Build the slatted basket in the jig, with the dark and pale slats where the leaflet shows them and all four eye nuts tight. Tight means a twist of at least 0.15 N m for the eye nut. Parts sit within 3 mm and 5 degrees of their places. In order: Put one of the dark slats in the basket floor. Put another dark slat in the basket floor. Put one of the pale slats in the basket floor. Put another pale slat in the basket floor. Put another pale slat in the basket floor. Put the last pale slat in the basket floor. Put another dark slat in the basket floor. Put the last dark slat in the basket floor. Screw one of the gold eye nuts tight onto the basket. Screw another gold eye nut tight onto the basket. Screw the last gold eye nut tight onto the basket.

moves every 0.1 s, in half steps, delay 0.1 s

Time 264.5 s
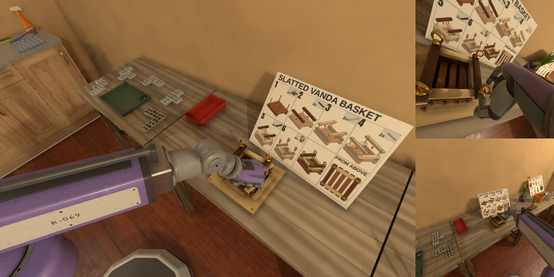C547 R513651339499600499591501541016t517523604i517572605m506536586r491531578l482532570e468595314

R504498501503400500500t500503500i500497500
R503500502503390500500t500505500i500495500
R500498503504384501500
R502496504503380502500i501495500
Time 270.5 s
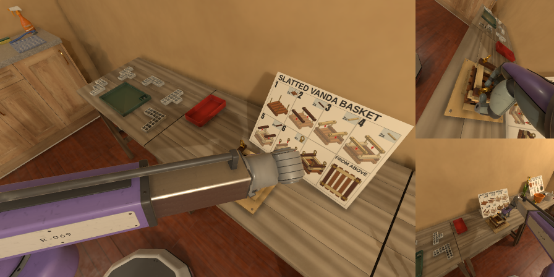C547 R513651341501600501435500576004t518530604i518562605m506536586r491531579l481532571e511596317

R499498502499460502500t500503500
R500498500499488502500t500504500
Rt500504500
Rt500504500
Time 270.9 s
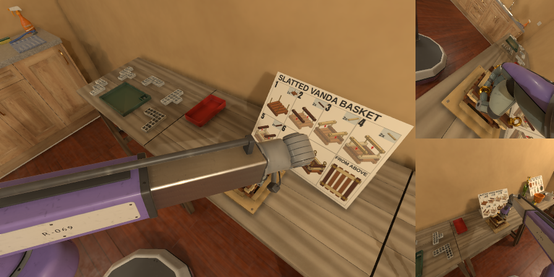C547 R513651341500600500417500556000t517534604i519558604m506536587r491531579l481532571e515596321

Rt500501499i500498499l501500500
R498498499500518500500i500499500
R500498500500552500500t500501500
R501500498500584500500t501504498i501496498m500499498r500500498l501500499
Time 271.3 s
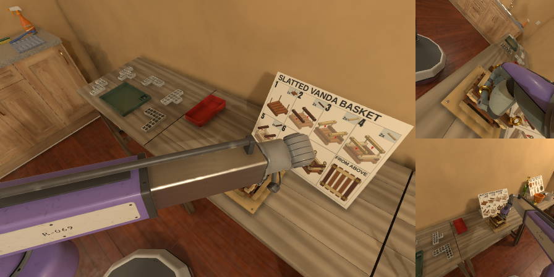C547 R513651341500600500420500560000t517536604i519557604m506536587r491531579l482532570e514596320

R501500496500604500500t500502501i500501500m501500500r500500499l500501500
R499498494500616500500t500501500i499501500
R496498495501620498500m500501501
R496500495500620497500i499501500
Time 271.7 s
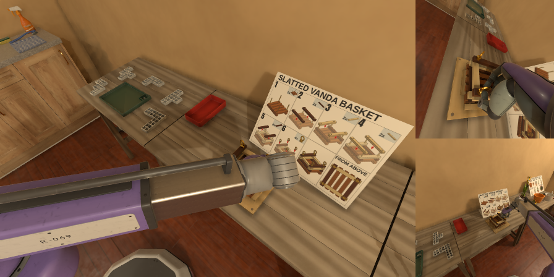C547 R514651341499600499479500598000t516537604i519557604m507536587r491531578l481532570e500596309

R496498495500620497500t502502499l501500501
R495498496500616497500
R495498496500608497500
R497498498500598497500i500499500
